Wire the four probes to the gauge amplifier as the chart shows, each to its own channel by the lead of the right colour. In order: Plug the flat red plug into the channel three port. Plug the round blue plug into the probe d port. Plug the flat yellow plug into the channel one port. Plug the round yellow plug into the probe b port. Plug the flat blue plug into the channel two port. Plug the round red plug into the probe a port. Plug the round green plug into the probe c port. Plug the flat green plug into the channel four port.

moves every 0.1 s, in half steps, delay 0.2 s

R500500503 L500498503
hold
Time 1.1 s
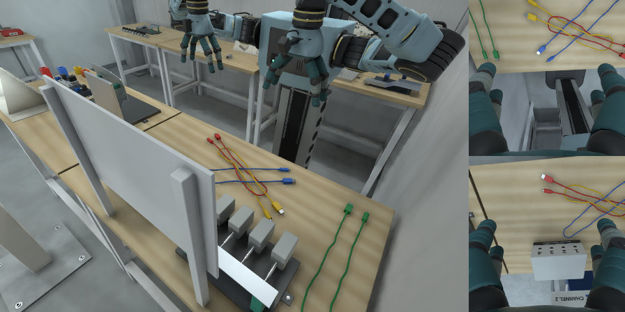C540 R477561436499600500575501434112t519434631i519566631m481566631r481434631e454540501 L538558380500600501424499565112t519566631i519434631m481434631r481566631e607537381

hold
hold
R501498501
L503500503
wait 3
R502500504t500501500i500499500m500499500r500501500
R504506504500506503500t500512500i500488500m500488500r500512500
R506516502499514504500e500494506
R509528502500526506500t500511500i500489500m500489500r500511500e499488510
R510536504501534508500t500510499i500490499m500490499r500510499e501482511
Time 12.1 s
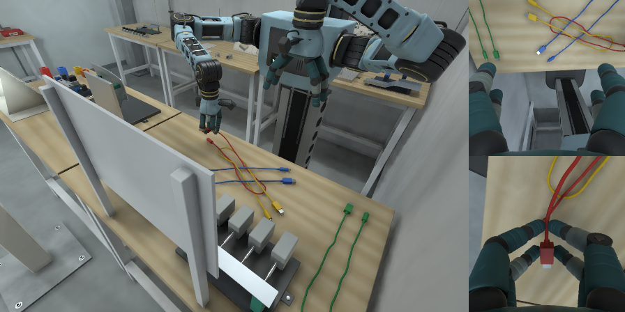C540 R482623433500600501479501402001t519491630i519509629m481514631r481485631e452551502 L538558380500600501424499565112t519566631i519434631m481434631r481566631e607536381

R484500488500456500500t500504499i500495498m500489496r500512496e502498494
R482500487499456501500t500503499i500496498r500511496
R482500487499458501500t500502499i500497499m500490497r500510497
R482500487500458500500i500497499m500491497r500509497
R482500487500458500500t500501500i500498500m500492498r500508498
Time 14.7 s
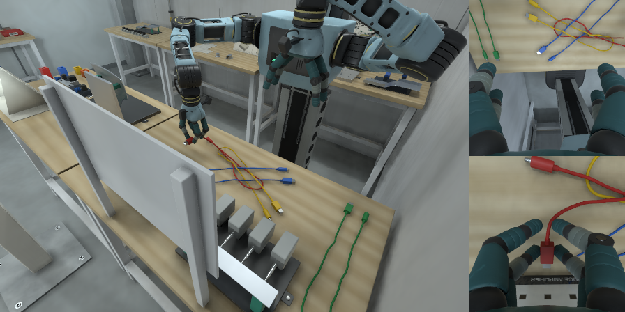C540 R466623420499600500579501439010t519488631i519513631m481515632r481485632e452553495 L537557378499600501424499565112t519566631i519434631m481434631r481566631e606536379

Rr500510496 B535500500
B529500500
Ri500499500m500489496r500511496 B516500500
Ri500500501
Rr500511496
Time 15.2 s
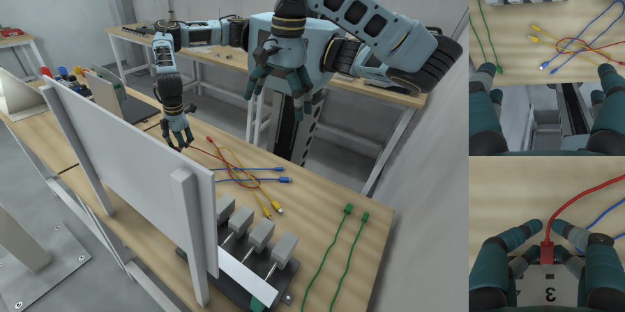C540 R456624408499600501579501439009t519488631i519512631m481515632r481485632e442553483 L525559365500600502424499565112t519566631i519434631m481434631r481566631e596536367

Rm500488496r500512496
hold
Ri500500499m500487495
Rr500513495
hold
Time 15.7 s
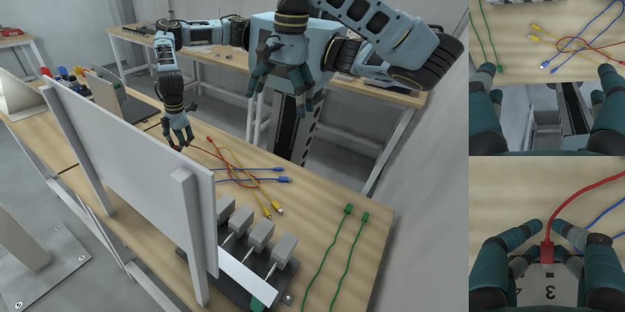C540 R456624409499600500579501439009t519488631i519513632m481515632r481485632e443553483 L527558366500600501424499565112t519566631i519434631m481434631r481566631e596536368

Rm500486495
Rr500514495
Rm500486494r500514494
Rm500485494
Rr500515494
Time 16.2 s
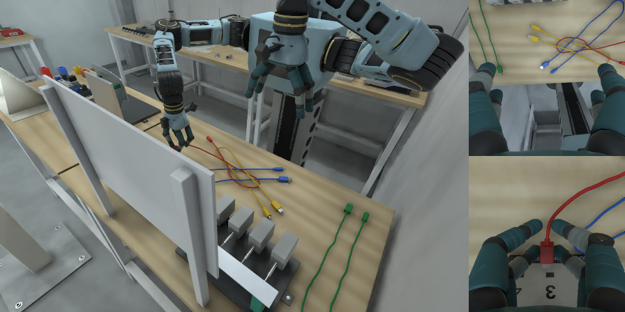C540 R457623409499600500579501439009t519488631i519513631m481515632r481485632e442553483 L527558366500600501424499565112t519566631i519434631m481434631r481566631e596536368

hold
Rm500484494
R499500499
R497504495500498500500m500484493r500516493
R495506490501498499500
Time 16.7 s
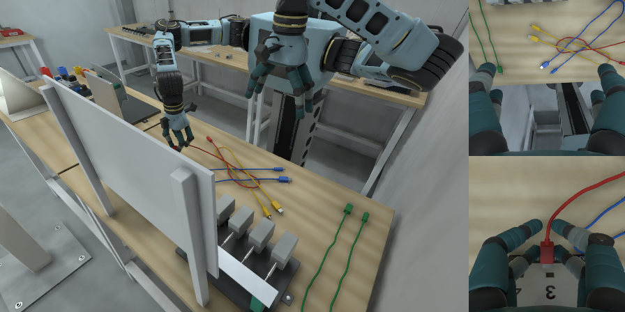C540 R457623409499600500579501439009t519488631i519513631m481514632r481486632e442553483 L527558366500600501424499565112t519566631i519434631m481434631r481566631e596536368

R495506488m500483493
R495506488501498499500r500517493
R493506486
R493506486500496500500m500482492
R492506485r500518492
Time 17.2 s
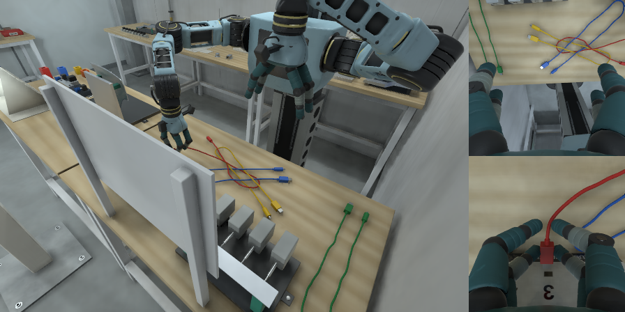C540 R455625406500600501580501440009t519488631i519513631m481514632r481486632e444554480 L527558366500600501424499565112t519566631i519434631m481434631r481566631e596536368

R492504488500498500500
R492500491
R495498493m500481492
R497498495m500481491r500519492
hold
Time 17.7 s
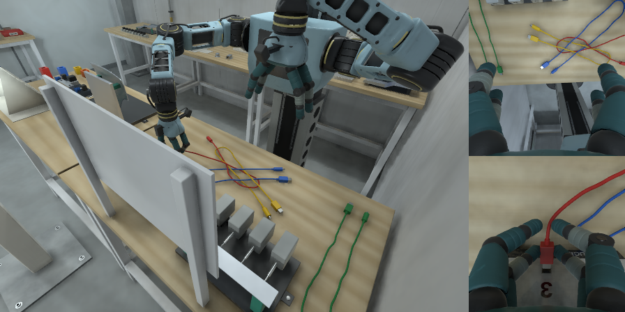C540 R453626403500600502581501441009t519488631i519513631m481514632r481486632e445555478 L527558366500600501424499565112t519566631i519434631m481434631r481566631e596536368

Rr500519491
Rm500480491r500520491
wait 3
Rm500479490r500521490
hold
hold
R497500503501500499500r500522490
R496500502503498497500
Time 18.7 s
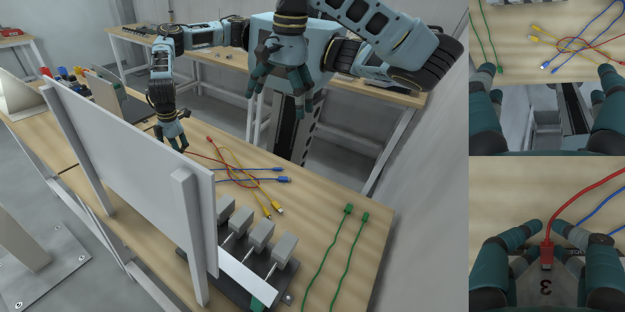C540 R453626403500600502581501441009t519488631i519513631m481514631r481486632e446555477 L527558366500600501424499565112t519566631i519434631m481434631r481566631e596536368

Rm500478490
hold
R499500499m500478489r500523489
hold
R497500497m500477489
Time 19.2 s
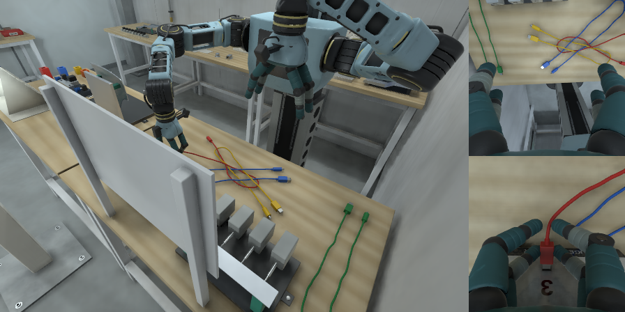C540 R453626402502600503581500442009t519488631i519513631m481514631r481486632e446556476 L527558366500600501424499565112t519566631i519434631m481434631r481566631e596536368

hold
R496500499
Rr500524488
R496500499
Rm500476488
Rr500525488
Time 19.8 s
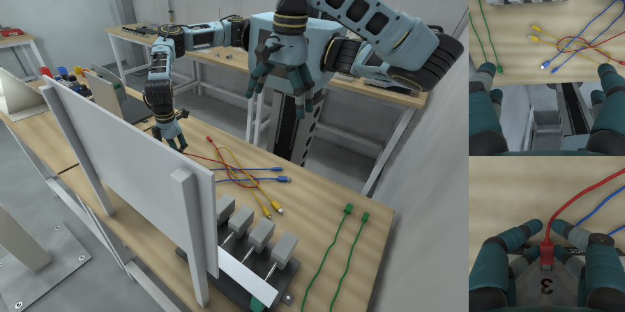C540 R452626402502600503581500442009t519488631i519513631m481514631r481486631e446556476 L527558366500600501424499565112t519566631i519434631m481434631r481566631e596536368

R499498499
hold
hold
Rm500475488r500525487
Rr500526487
hold
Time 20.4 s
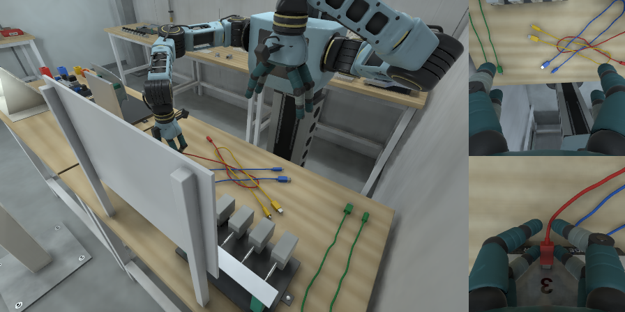C540 R452626402502600503581500442009t519488631i519513631m481514631r481486631e447556476 L527558366500600501424499565112t519566631i519434631m481434631r481566631e596536368

R497500500m500475487
Rm500474487
hold
R499496501r500527486
hold
R499494501
Rm500473486
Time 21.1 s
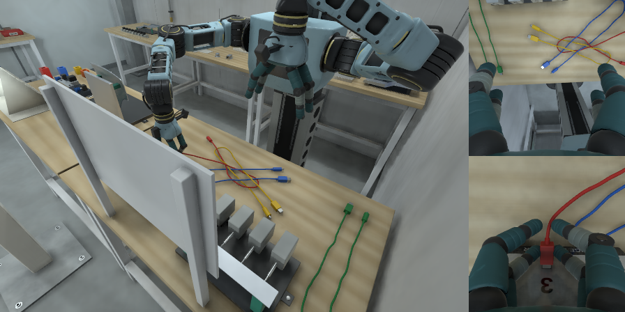C540 R452626402502600503581500442009t519488631i519513631m481514631r481486631e446556476 L527558366500600501424499565112t519566631i519434631m481434631r481566631e596536368

R497496500
Rr500528486
R496498499
R496498499r500528485
R496498496m500472486
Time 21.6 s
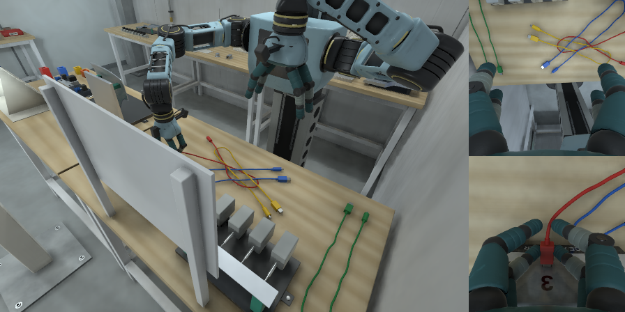C540 R452625401502600503581500442009t519488631i519513631m481514631r481486631e446556475 L527558366500600501424499565112t519566631i519434631m481434631r481566631e596536368

Rr500528485
Rm500472485
R496498499r500529485
Rm500471485
hold
Rm500471484r500529484
Rm500470484
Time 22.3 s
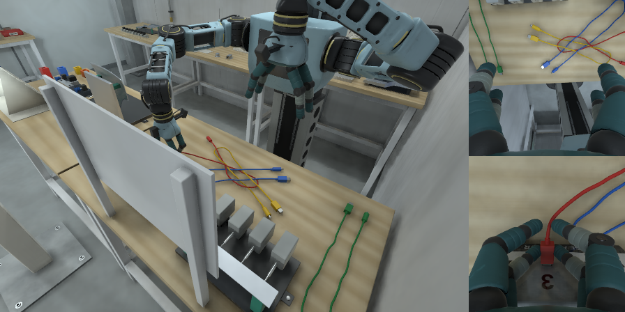C540 R451625401502600503581500442009t519488631i519513631m481514632r481486631e447556475 L527558366500600501424499565112t519566631i519434631m481434631r481566631e596536368

hold
hold
hold
Rm500470483
Rm500469483
Rr500530483
hold
Rm500469482
hold
Rm500468482
hold
hold
Rm500468481r500530482
Rm500467481
Rr500531482
hold
Rm500467480
hold
Rm500466480
hold
Rr500531481
Rm500466479
hold
hold
Rm500465479
Rr500532481
Rm500465478
hold
hold
Rm500464478r500532480
hold
Rm500464477
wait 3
Rr500533480
Rt500505500i500496500m500478490r500519491
Rm500493497r500506498
Rt500505500i500496500m500497499r500502499
Rt500505500i500495500m500498499r500502499
Rt500505500i500495500m500498499r500502499
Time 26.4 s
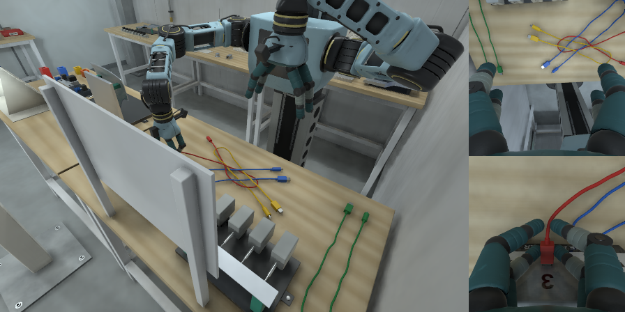C540 R451625401502600503581500442003t519492631i519511631m481515632r481485632e447556475 L527558366500600501424499565112t519566631i519434631m481434631r481566631e596536368

Rt500505500i500495500
Rt500506499i500493499m500498499r500502499
R500498500499502501500i500492499
R499498499497502503500t500504498i500495498m500497499
R497498497t500512494i500483491m500484494r500515494
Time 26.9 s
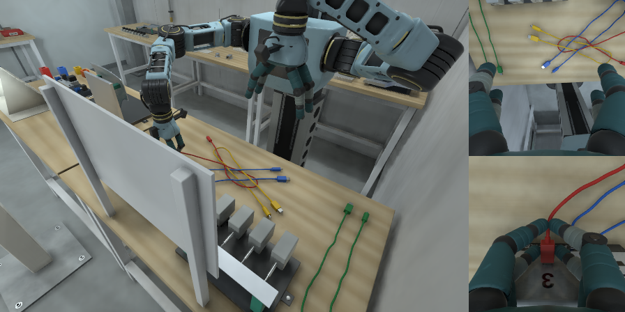C540 R451625401501600503581500441000t519495633i519509633m481517632r481485631e447556475 L527558366500600501424499565112t519566631i519434631m481434631r481566631e596536368

R497498497497502503500t500519489i500472483m500473487r500527487
R497498497496502502500t500524484i500464475m500465479r500534480
R497500497495502503500t500523485i500465476m500466480
R496500496
Rr500532481
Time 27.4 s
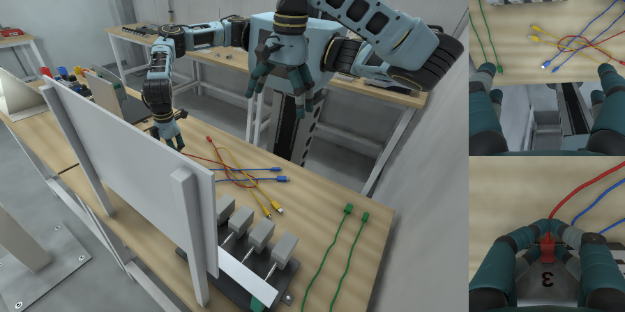C540 R451625400500600501580501441000t519498630i519508632m481515631r481487631e447556475 L527558366500600501424499565112t519566631i519434631m481434631r481566631e596536368

R495498493t499521487
hold
R494498492
hold
R494498495
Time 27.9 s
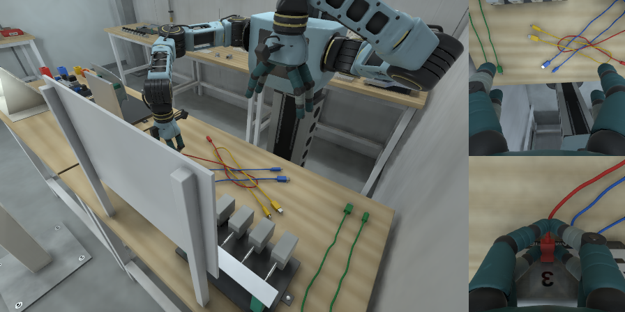C540 R451625400500600500580501440000t519498631i519508632m481515631r481487631e447556475 L527558366500600501424499565112t519566631i519434631m481434631r481566631e596536368

hold
hold
R499498501
R502498504
hold
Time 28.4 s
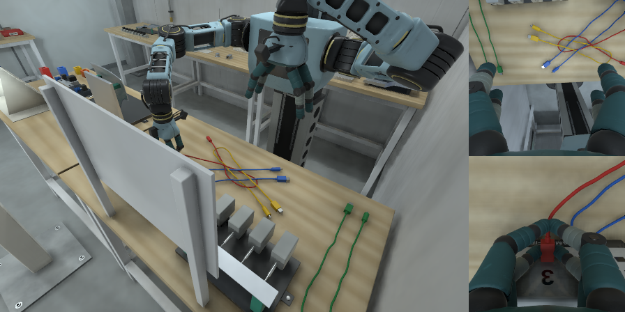C540 R450626400499600500580501440000t519498631i519508632m481515631r481487631e447556475 L527558366500600501424499565112t519566631i519434631m481434631r481566631e596536368

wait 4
R502498504
R502496504
hold
hold
Rt500518489i500469480m500470483r500529484
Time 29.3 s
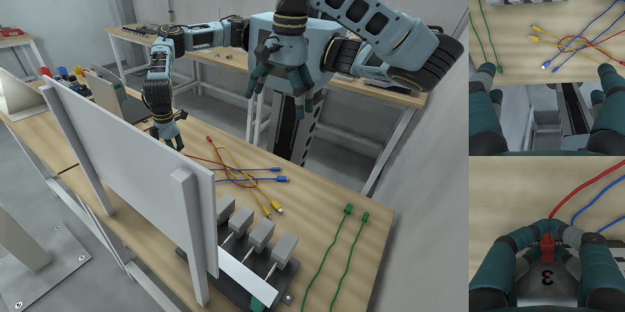C540 R450625400499600500580501440000t519498630i519508632m481515631r481487631e446556476 L527558366500600501424499565112t519566631i519434631m481434631r481566631e596536368

Rt500504495i500485490m500483491r500516492
Rt500488500i500504498m500499499r500500499
Rt500486500i500512499m500505500r500494500
Rt499483502i500514500m500505500r500494500
R502498504t500490501i500513501m500505500r500494500
Ri500505501m500502500r500497500
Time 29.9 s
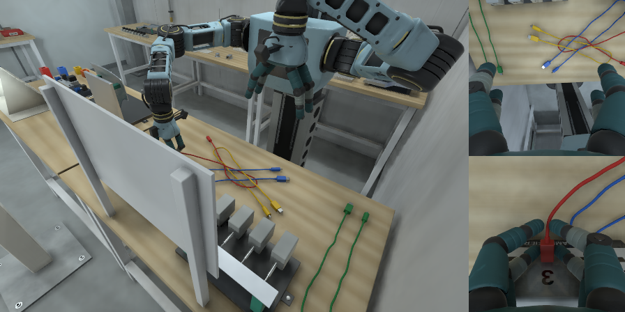C540 R451625400499600500580501440015t519484630i519516631m481518631r481482631e446556476 L527558366500600501424499565112t519566631i519434631m481434631r481566631e596536368

Ri500501500r500499500
R502500504t500501500i500499500r500501500
R503500505
R506500511i500499500
R511498515m500499500
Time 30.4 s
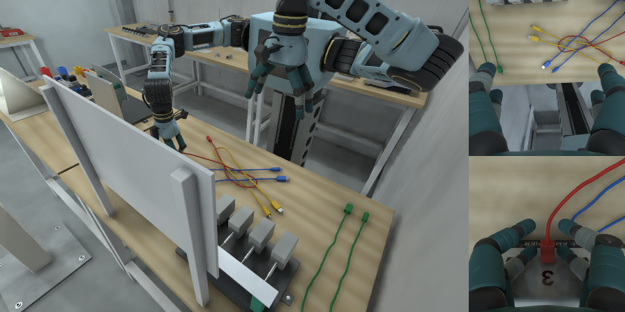C540 R451625400499600500580501440024t519480631i519521631m481520631r481480631e446556476 L527558366500600501424499565112t519566631i519434631m481434631r481566631e596536368

R513498519
R514498520e494492510
R513500519
R512500516
R509500514
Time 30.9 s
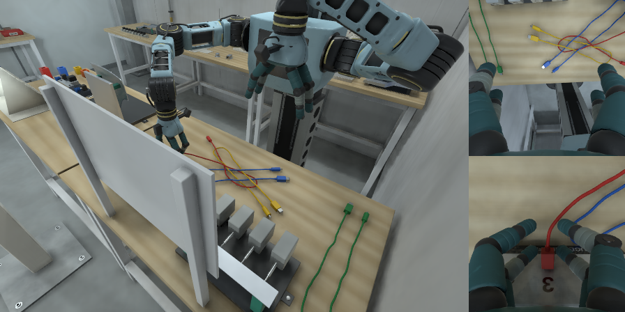C540 R453625404499600500580501440023t519481631i519520631m481520631r481480631e445555479 L527558366500600501424499565112t519566631i519434631m481434631r481566631e596536368

hold
hold
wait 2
Rt500505500i500495500m500495500r500505500
hold
Rt500505500i500495500m500495500r500505500
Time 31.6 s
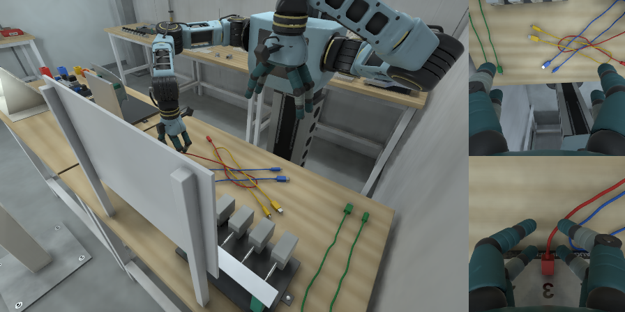C540 R454626405499600500580501440021t519482631i519519631m481519631r481481631e444555480 L527558366500600501424499565112t519566631i519434631m481434631r481566631e596536368

Rt500505500i500495500m500495500r500505500
Rt500504500i500495500m500495500r500505500
Rt500503499i500495498m500495498r500504498
Rt500509496i500486494m500485494r500514494
Rt500503499i500495498m500495498r500505498
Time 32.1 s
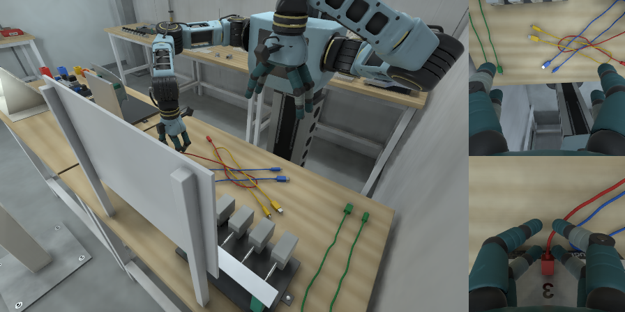C540 R454626405499600500580501440007t519489631i519512631m481512631r481488631e444555480 L527558366500600501424499565112t519566631i519434631m481434631r481566631e596536368

Rt500507497i500490496m500489495r500510496
Rt500509496i500486493m500482491r500517492
Rt500509496i500487494m500484492r500515493
Rt500498501i500502501m500499500r500500501
Rt500496502i500505503m500503502r500497502
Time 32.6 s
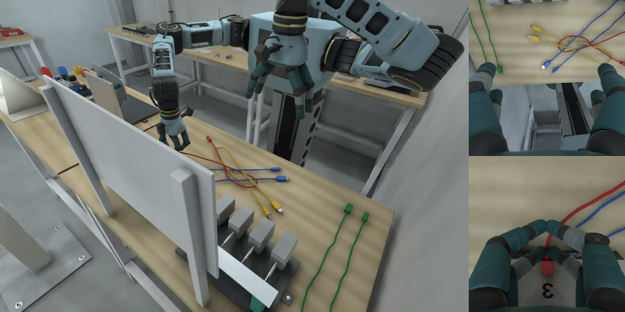C540 R454626405499600500580501440000t519493629i519505628m481508630r481492629e444555480 L527558366500600501424499565112t519566631i519434631m481434631r481566631e596536368

R500498500r500496502
R500498497m500503501r500497502
R498498496i500502501
R498498496m500501500r500501500
R497500497m500499499r500501499
R497500497
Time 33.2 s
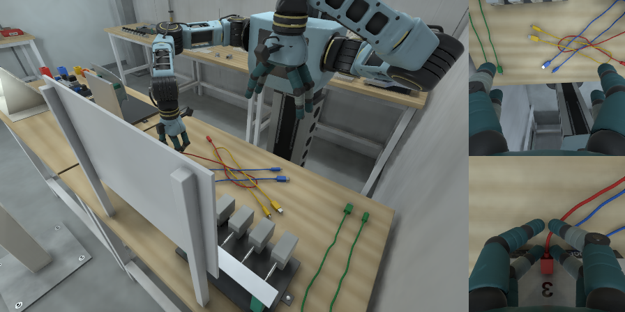C540 R454625404499600500580501440003t519490631i519510631m481511631r481489632e444555479 L527558366500600501424499565112t519566631i519434631m481434631r481566631e596536368

Rm500499500
R499498499
R497498497
hold
hold
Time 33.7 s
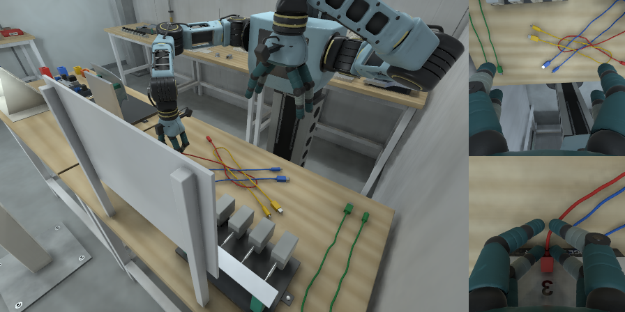C540 R454625404499600500580501440004t519490631i519510631m481511631r481489631e445555479 L527558366500600501424499565112t519566631i519434631m481434631r481566631e596536368

hold
R497500497
R496500496
Rr500501500
R494498495
Rm500499499
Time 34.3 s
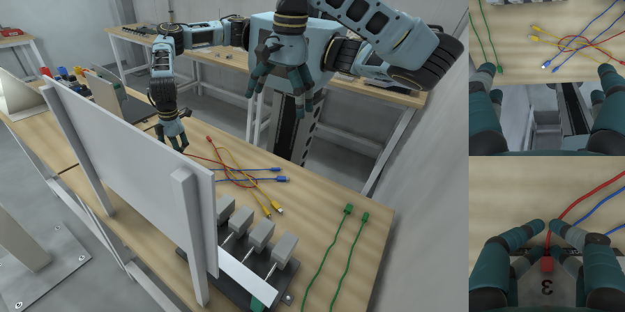C540 R453625403499600500580501440004t519490631i519510631m481511631r481489631e445555478 L527558366500600501424499565112t519566631i519434631m481434631r481566631e596536368

R494498495
R494500492
Rm500498499
Rr500501500
hold
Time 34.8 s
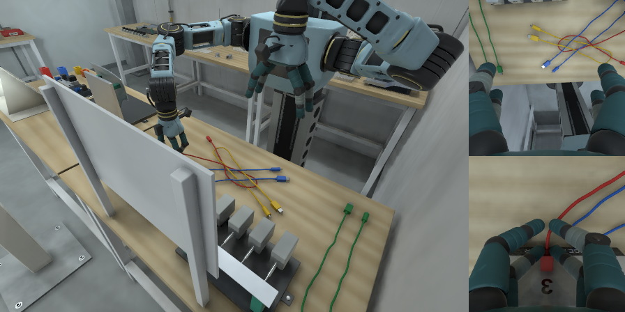C540 R453625403500600500580501441004t519490631i519510631m481511631r481489631e445555477 L527558367500600501424499565112t519566631i519434631m481434631r481566631e596536368

hold
R496498496t500504500i500495500m500495500
R497498497r500501500
R497498500t500504500i500495500r500501500
R500500503t500504500i500494499m500494499
R502500504t500505500i500493499m500493499r500501499
R500500506t500505500i500493499m500493499
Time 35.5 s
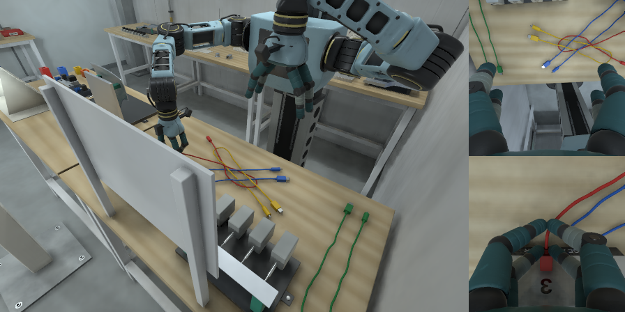C540 R454625403499600500580501441000t519493631i519507632m481509632r481489632e445555478 L527558366500600501424499565112t519566631i519434631m481434631r481566631e596536368

R502500507t500503499i500496498m500497498r500503499
R502500507t500508496i500487494m500488495r500513496
R503500508t500516491i500476486m500477487r500524489
R503500508t500522486i500466477m500467478r500532480
Rt500523486i500465475m500466476r500533478
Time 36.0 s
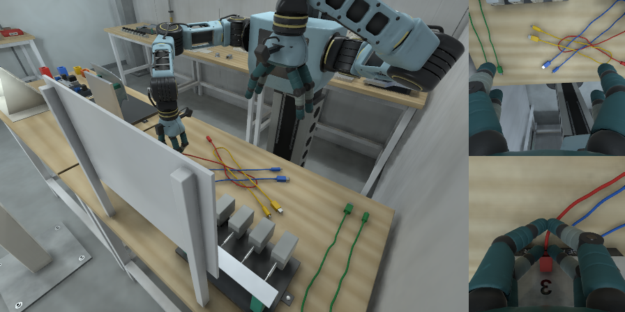C540 R454625403499600500580501441000t519495632i519506633m481508632r481490631e444555479 L527558366500600501424499565112t519566631i519434631m481434631r481566631e596536368

Rt500522487i500466476m500466477r500532479
Rt500517490i500471481m500472482r500527484
Rt500514493i500476486m500477487r500521489
Rt500510496i500482491m500483492r500515493
Rt500507497i500486493m500487494r500512495
Rt500502498i500493496m500493496r500506497
R502500504t500491499i500506498m500506498r500495499
Rt500484500i500515499m500514499r500488500
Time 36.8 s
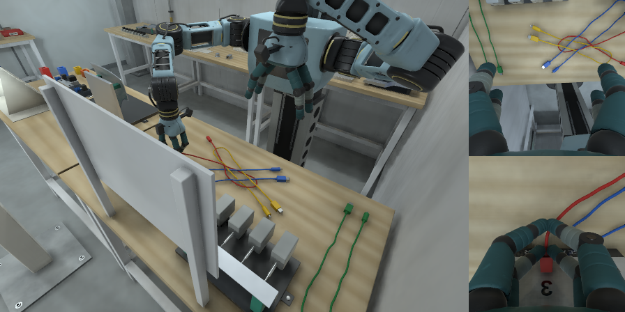C540 R454625404499600500580501440000t519495631i519506632m481508632r481490631e444555479 L527558366500600501424499565112t519566631i519434631m481434631r481566631e596536368

R500498503i500516499m500516499r500486500
R500492503t500489500m500512500r500490500
R503486505i500506500m500505500
R506474508
R508464512
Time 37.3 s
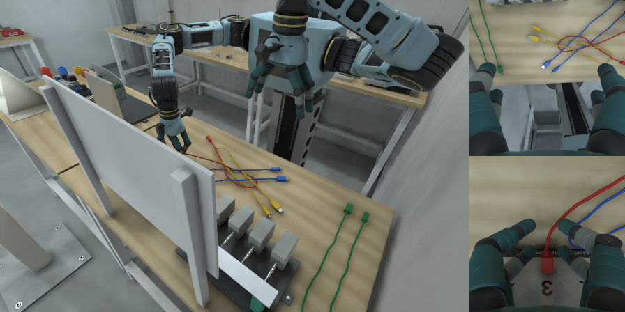C540 R454625404499600500580501440027t519478631i519522631m481522631r481478631e444555480 L527558366500600501424499565112t519566631i519434631m481434631r481566631e596536368

R508458515
R508452521
R510436528e493466520
R512420535
R512416550
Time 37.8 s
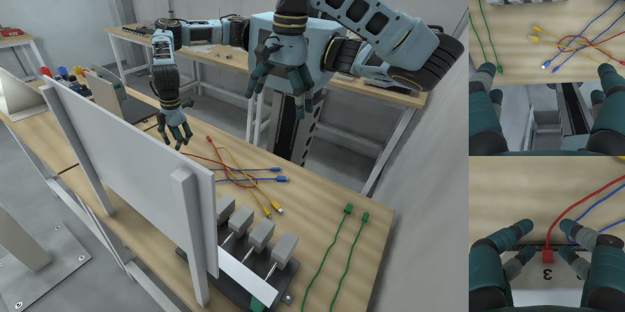C540 R456615407499600499580500440029t519477631i519522631m481523631r481477631e443550483 L527558366500600501424499565112t519566631i519434631m481434631r481566631e596536368

R509418562
R504422571
R503424575
R502424576
R503424578e493472563
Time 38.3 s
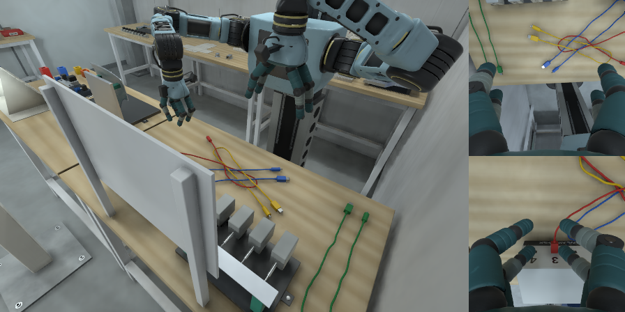C540 R457598420499600499580500440029t519477631i519522631m481523631r481477631e439543495 L527558366500600501424499565112t519566631i519434631m481434631r481566631e596536368

R503424578
R503424575
R503430569
R502436561
R503450548
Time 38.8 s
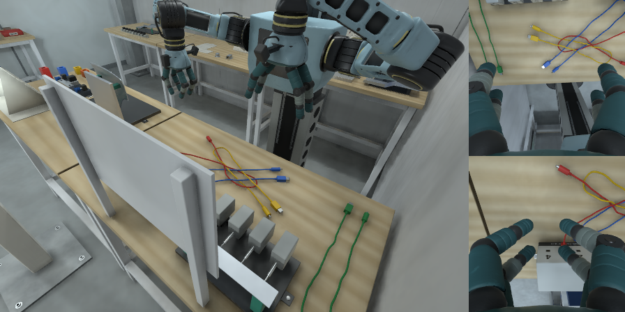C540 R458580437499600499580500440029t519477631i519522631m481523631r481477631e438538510 L527558366500600501424499565112t519566631i519434631m481434631r481566631e596536368

R504462535
R504478522
hold
hold
hold
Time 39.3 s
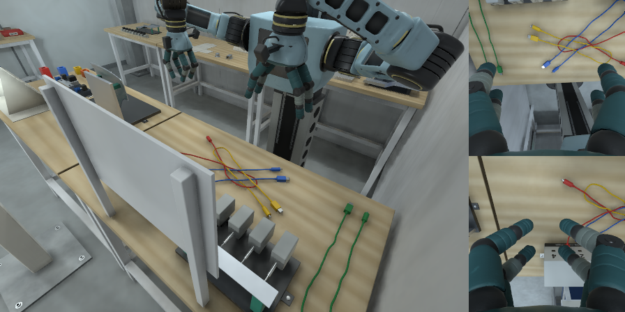C540 R459574443499600499580500440029t519477631i519522631m481523631r481477631e439537515 L527558366500600501424499565112t519566631i519434631m481434631r481566631e596536368

hold
hold
R501500501
R503500500
hold
hold
R501500501
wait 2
B500497500
B500486500
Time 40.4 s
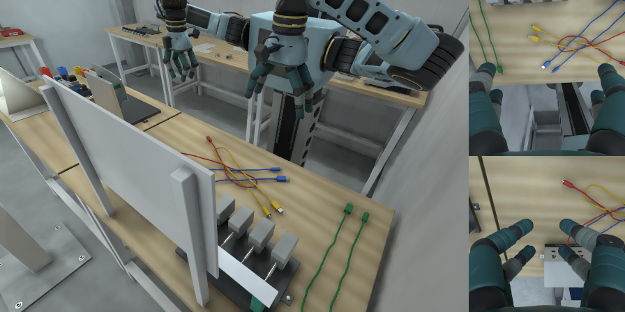C540 R459574443499600500580501440029t519477631i519522631m481523631r481477631e439537515 L527558366500600501424499565112t519566631i519434631m481434631r481566631e596536368

B500472500
B500460500
B500450500
B500444501
B500444501
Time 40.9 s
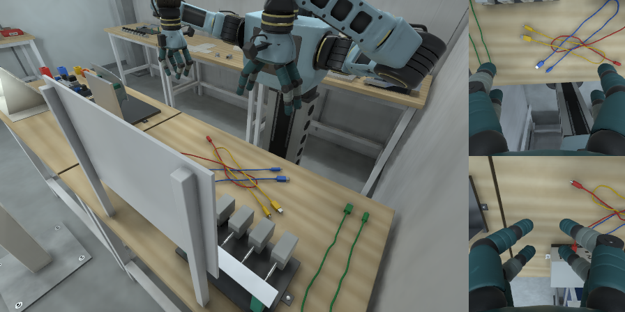C540 R449574451499600500580501440029t519477631i519522631m481523631r481477631e426537526 L517558375500600501424499565112t519566631i519434631m481434631r481566631e583536378

B500448500
B500455500
B500466500
B500480500
hold
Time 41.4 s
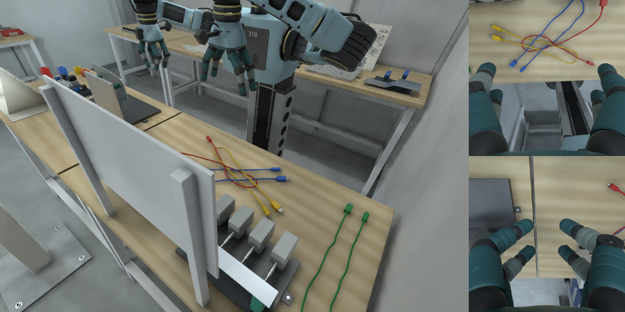C540 R426574471500600500580500441029t519477631i519522631m481523631r481477631e407537542 L494558395500600501424500565112t519566631i519434631m481434631r481566631e564536395

hold
hold
hold
hold
hold
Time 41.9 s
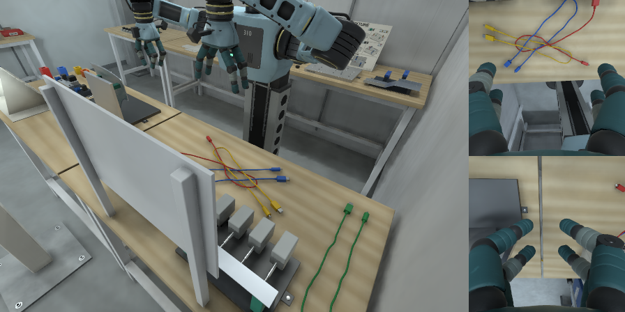C540 R426574471499600500580501441029t519477631i519522631m481523631r481477631e406537543 L494558394500600501424499565112t519566631i519434631m481434631r481566631e563536396

hold
hold
L514516502500506500500t500497500i500504500m500504500r500496500e516502500
L524534503500512500500t500488500i500512500m500512500r500488500e536502502
L540558506500522500500t500488500i500512500m500512500r500488500e560506505
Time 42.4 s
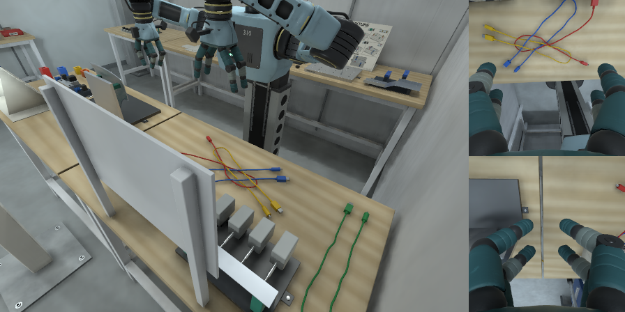C540 R425574471499600500580501441029t519477631i519522631m481523631r481477631e406537543 L494558395500600501424499565112t519566631i519434631m481434631r481566631e563536396

L553574507500528500500t500489500i500511500m500511500r500489500
L560586508500532500500t500489500i500511500m500511500r500489500
L560590508500534500500t500489500i500511500m500511500r500489500
L560592508500536500500t500489500i500511500m500511500r500489500
L560592508501536499500t500489500i500511500m500511500r500489500
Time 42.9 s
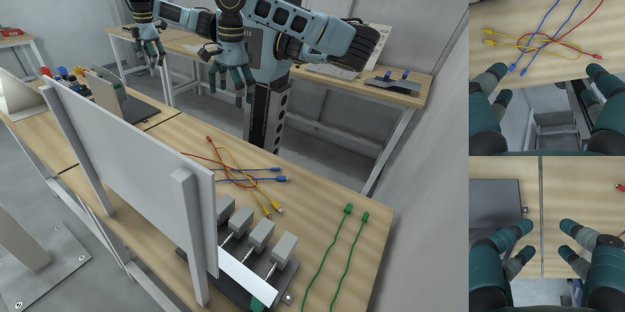C540 R425574471499600500580500441029t519477631i519522631m481523631r481477631e406537543 L504574396500600501439500579079t519547631i519452631m481452631r481548631e578541397

L558590506501534499500t500489500i500511500m500511500r500489500
L558590506501534499500t500489500i500511500m500511500r500489500
L558590506501534501500t500488500i500512500m500512500r500488500
L558590506501534501500t500488500i500512500m500512500r500488500
L561590506500534500500t500494500i500512500m500512500r500488500
